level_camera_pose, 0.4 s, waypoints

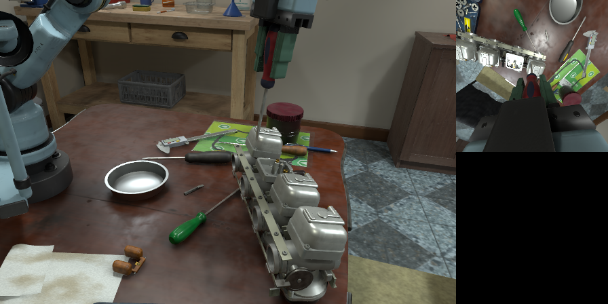R 76 152 583, -12 99 -3, -59 -4 81, 32. Camera 424, 1 48 88, 100 -3 0
R519538396488599497441496581032

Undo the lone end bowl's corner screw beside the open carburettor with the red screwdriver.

R519540396488599497432494573022
